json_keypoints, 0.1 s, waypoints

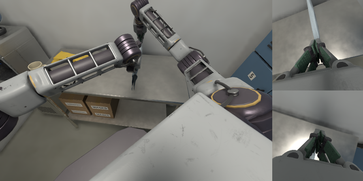R 698 -563 980, 28 -30 -91, -71 -71 2, 2. L 477 -337 980, 43 -43 -80, -71 -70 -1, 1. Camera 88 -51 1372, 50 -39 -77, -61 -79 0
{"right": {"points": [665.1, -527.6, 1089.3, 706.0, -555.5, 979.4, 690.5, -571.0, 979.7]}, "left": {"points": [425.9, -285.3, 1075.9, 469.8, -344.2, 980.4, 485.1, -329.1, 980.6]}}

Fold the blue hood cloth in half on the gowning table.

{"right": {"points": [649.2, -543.7, 1089.4, 688.9, -572.1, 979.3, 674.7, -586.2, 979.6]}, "left": {"points": [409.3, -301.0, 1076.1, 453.2, -360.2, 980.7, 468.5, -345.2, 980.9]}}
